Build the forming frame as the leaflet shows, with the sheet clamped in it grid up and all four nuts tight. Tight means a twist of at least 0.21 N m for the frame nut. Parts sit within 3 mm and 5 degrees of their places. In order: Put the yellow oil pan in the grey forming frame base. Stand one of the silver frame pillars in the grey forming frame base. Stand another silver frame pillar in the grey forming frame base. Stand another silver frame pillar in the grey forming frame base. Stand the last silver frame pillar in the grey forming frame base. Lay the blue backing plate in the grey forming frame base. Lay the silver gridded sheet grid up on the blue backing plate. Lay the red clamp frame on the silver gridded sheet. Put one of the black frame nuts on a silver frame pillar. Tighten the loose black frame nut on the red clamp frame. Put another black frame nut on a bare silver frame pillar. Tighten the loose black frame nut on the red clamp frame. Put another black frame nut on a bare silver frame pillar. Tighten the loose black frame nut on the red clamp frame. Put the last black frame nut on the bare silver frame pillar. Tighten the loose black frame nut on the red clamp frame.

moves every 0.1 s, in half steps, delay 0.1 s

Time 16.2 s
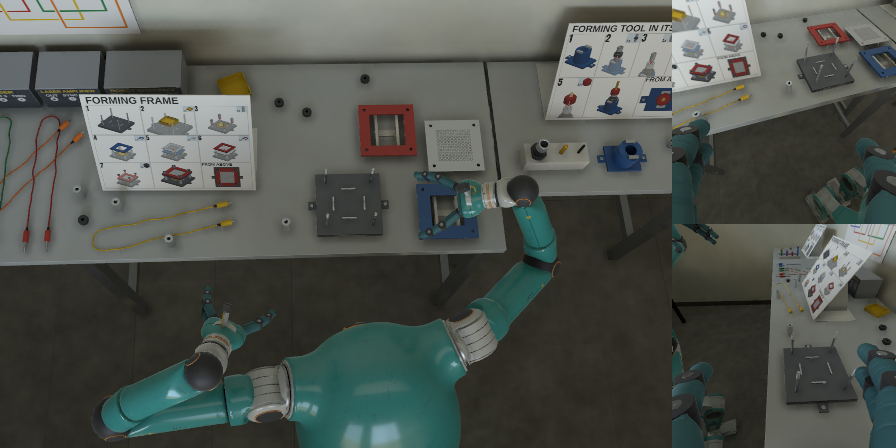C571 R569882395411545501500496600126t500425646i512574647m488574647e650920369 L463872332519569570596503471126t500575645i512426647m488426647e399882272

hold
R500492500 L500494500
R500476497501500502500e499478498 L500478497e497484518
R502456496503500500500e499460496 L502460496503500500500e497468527
R500446497503500500500e498448494 L503448497e499456520
R500448497e499446493 L500448497e501452513
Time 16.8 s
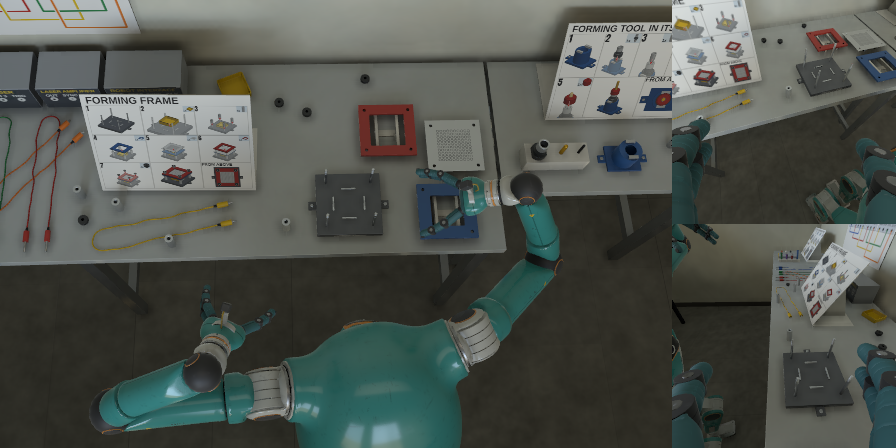C571 R569875394410544502500494600126t500425646i512574647m488574647e650915369 L463865331519568571596504471126t500575645i512426647m488426647e399878275

R500456500e499452490 L500454500500500500500e501458507
R500468503e498460486 L500466503e501468504
R500484506497500500500e499472477 L500482506497500500500e500480506
R500502506 L500498506e498492510
Le499504508
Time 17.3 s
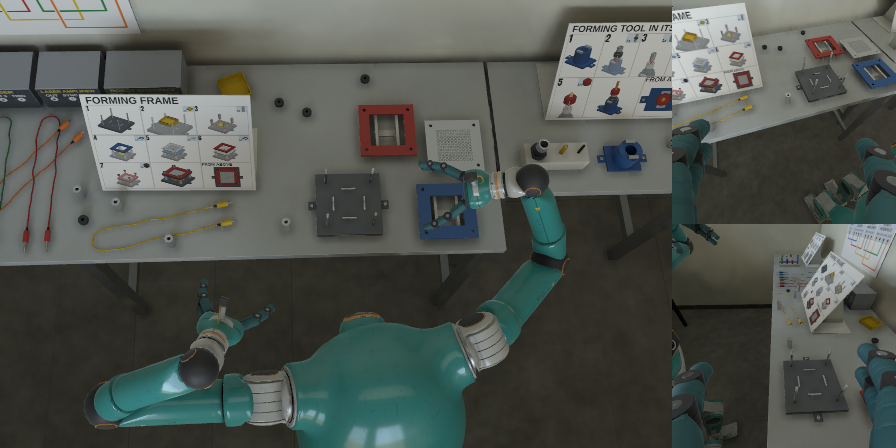C571 R569866394410544501499495600126t500425646i512574647m488574647e650903366 L463856331519569570596504471126t500575645i512426647m488426647e399867277

hold
hold
hold
L500498500
hold
R500498500499500498500
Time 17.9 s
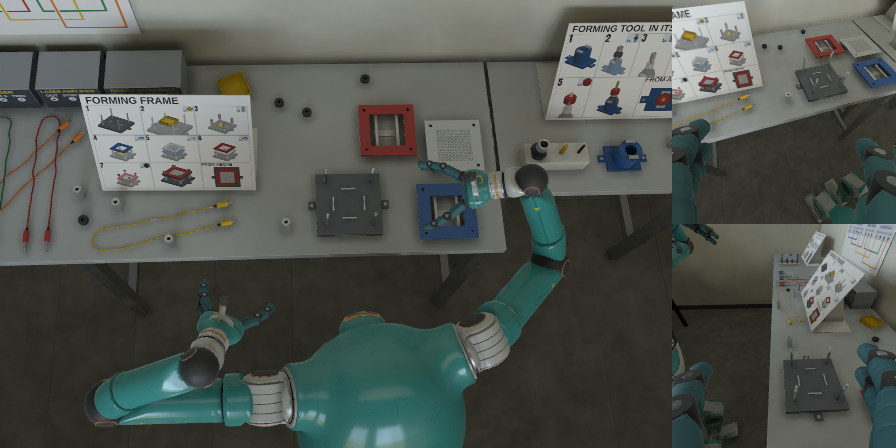C571 R569867395410544501499496600126t500425646i512574647m488574647e650904365 L463856332518569570596503471126t500575645i512426647m488426647e399868278

hold
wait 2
L500500500t500501500i500499500m500499500
Lt500506497i500494497m500494497
Lt500515490i500484491m500484491
Lt500523483i500477485m500477485
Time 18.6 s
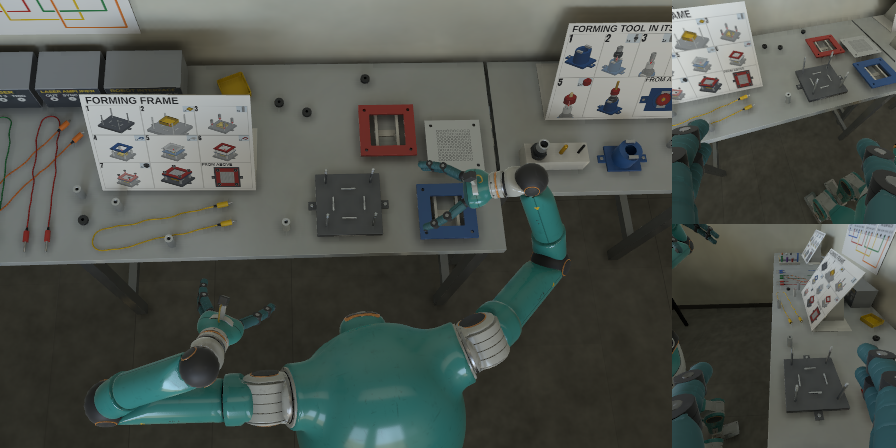C571 R569867395411545501499496600126t500425646i512574647m488574647e650903365 L463856332518569570596503471126t500577645i512424646m488424646e399868278

Lt500521483i500478485m500478485
Li500485489m500485489
hold
hold
hold
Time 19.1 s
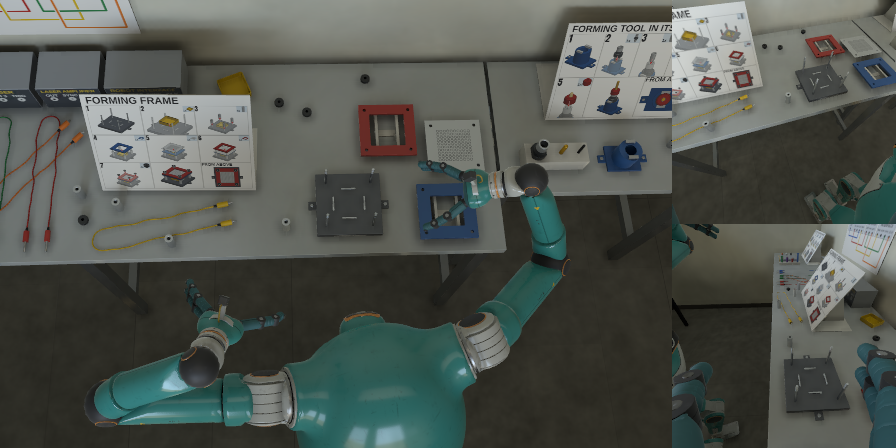C571 R569867395411545501499496600126t500425646i512574647m488574647e650903365 L463856332518569570596503471126t500601626i512399629m488399629e399868278

L486508491495492494500t500494505i500507504m500507504
L470516481490482488500t500488510i500513508m500513508
L452524473486470483500t500488510i500513508m500513508e498540489
L443530465482462479500t500489509i500512508m500512508e501544467
L439534460479460476500t500489508i500512508m500512508e506544452
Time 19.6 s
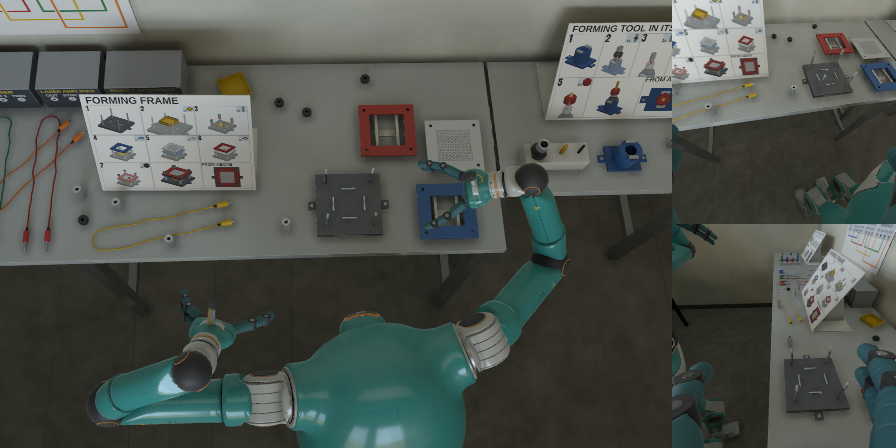C571 R569867395411545501499496600126t500425646i512574647m488574647e650903365 L457860328515572568599494484126t500592634i512409635m488409635e398874278

L439532460479460476500t500489508i500512508m500512508e508544448
L439532463480460477500t500489507i500512507m500512507e511542440
L440532465480460477500t500489504i500512504m500512504e518532420
L442532463479460476500t500489502i500512502m500512502e525524404
L440530462479460476500t500493501i500511501m500511501e531516402
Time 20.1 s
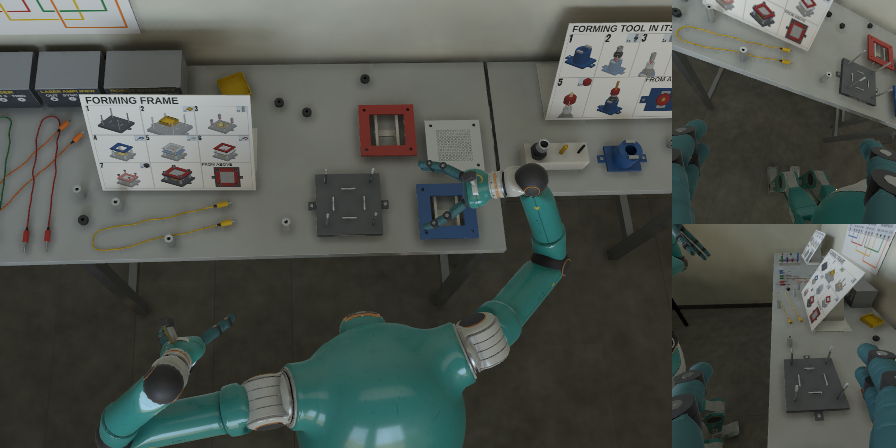C571 R569867395411545501499496600126t500425646i512574647m488574647e650903365 L440869317510581558593471524126t500576645i512426646m488426646e401886261

L439532460479460476500i500505500m500506500e536508408
R498502501 L439532460479460479500t500498500i500505500m500505500e536502419
L438532462479458479500t500492500i500505500m500504500e535496430
L439532463480460477500t500496502i500505501m500504501e534492436
L444530466482464479500t500499500i500502500m500502500e537478433
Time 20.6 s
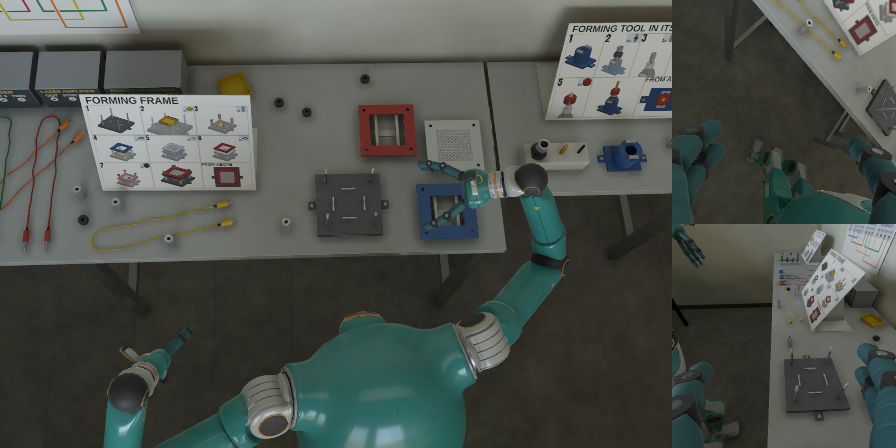C571 R569867395411545501499496600126t500425646i512574647m488574647e650903365 L422878306510589545568461562112t500567646i512438647m488438647e411888238

L451526471483468480500t500498499e534466441
L462518477488474486500e526468459
L477512486493484492500t500497500i500503500m500503500e517480474
R500500500 L489506494497492497500t500488502i500510501m500510501e511486485
Lt500499500i500499500m500499500e503494497
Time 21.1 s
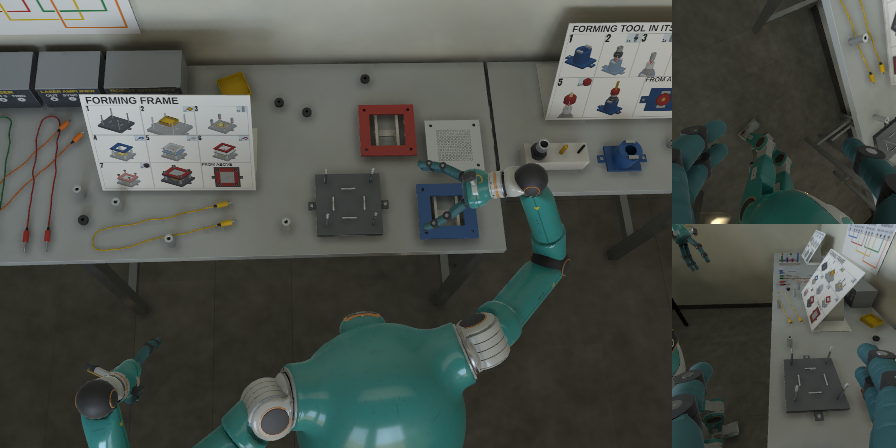C571 R569867395411545501499496600126t500425646i512574647m488574647e650903365 L410885299514592536542462582104t500562646i512441647m488441647e418882225

hold
hold
hold
B501500496
B502501490
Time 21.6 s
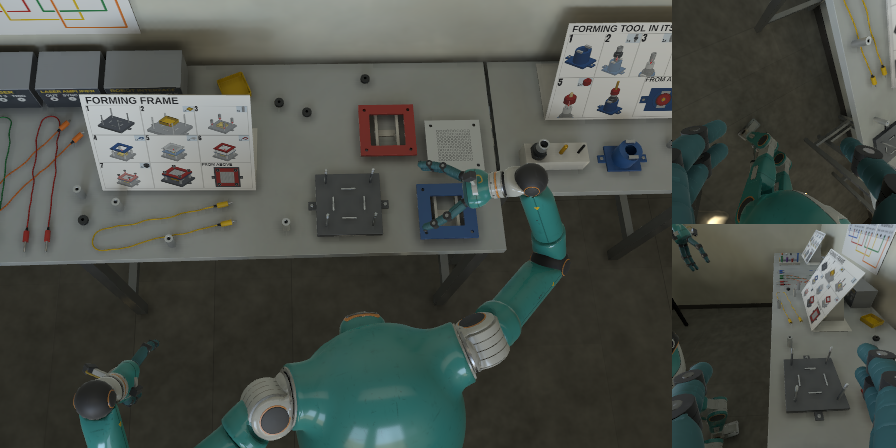C571 R569867395411545501499496600126t500425646i512574647m488574647e650903365 L410885299514592536541462583103t500561646i512440647m488440647e419881224

B504501482
B505502474
B507503465
B508503458
B510503452
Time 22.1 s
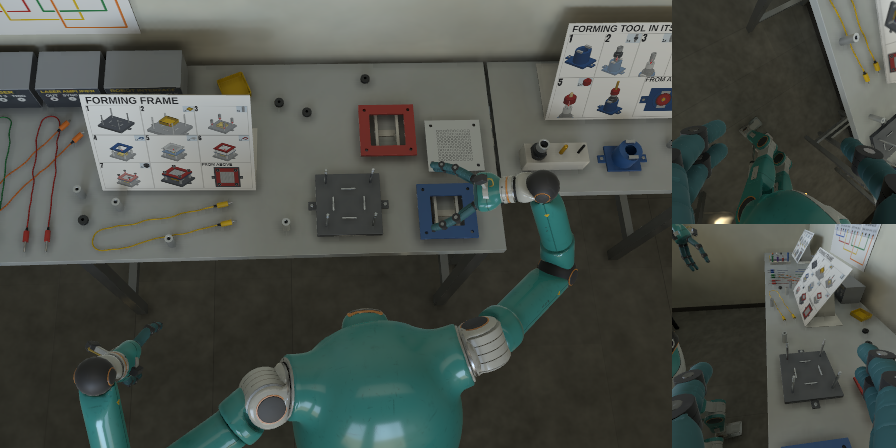C571 R577867394411545508507496600126t500425646i512574647m488574647e655903358 L410885311517592534548462579104t500561646i512440647m488440647e413881236

B511503446
B512504440
B513504434
L500500500 B514504430
B515505426
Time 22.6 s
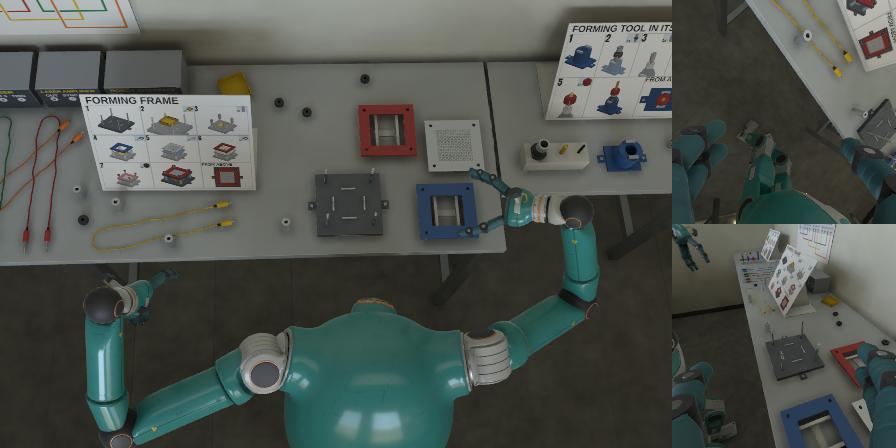C571 R596867389415545527529496596126t500425646i512574647m488574647e665903338 L416885344524592530564462567104t500561646i512440647m488440647e403881270

B516505423
B516505421
B516505419
B516505419
B517504418
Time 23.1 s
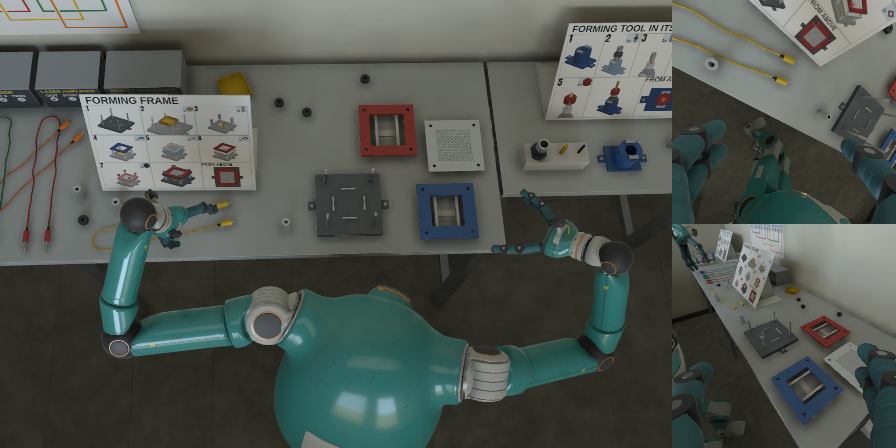C571 R620867377427545551556496583126t500425646i512574647m488574647e671903307 L435885386532592522580462546104t500561646i512440647m488440647e400881320

B517504418
B516505420
B515505424
L499500498500500500500 B515505426
B514504429
